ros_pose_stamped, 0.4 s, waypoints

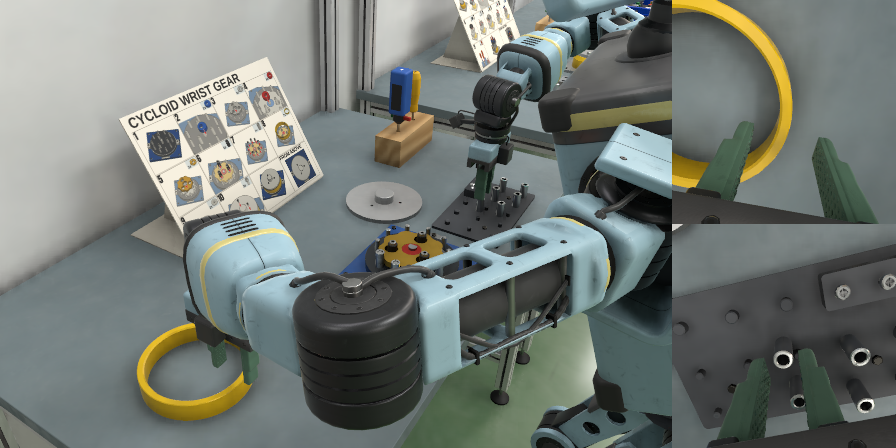R 356 -240 56, 0 0 -100, 0 -100 0, 24. L 458 431 67, 0 0 -100, -100 0 0, 47. Base. Camera 12 855 688, 46 -70 -54, -84 -54 0
right_pose: {position: {x: 0.3562, y: -0.2400, z: 0.0562}, orientation: {x: -1.000, y: 0.000, z: 0.000, w: 0.001}}
right_gripper: {position: 0.0239}
left_pose: {position: {x: 0.4585, y: 0.4308, z: 0.0667}, orientation: {x: -0.707, y: 0.708, z: -0.002, w: 0.001}}
left_gripper: {position: 0.0471}
base: {forward: 0.0000, left: 0.0000, turn_left: 0.000}

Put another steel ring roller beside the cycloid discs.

right_pose: {position: {x: 0.3574, y: -0.2392, z: 0.0440}, orientation: {x: -1.000, y: 0.000, z: 0.000, w: 0.001}}
left_pose: {position: {x: 0.4585, y: 0.4307, z: 0.0666}, orientation: {x: -0.707, y: 0.708, z: -0.002, w: 0.001}}
base: {forward: -0.0001, left: -0.0001, turn_left: 0.000}
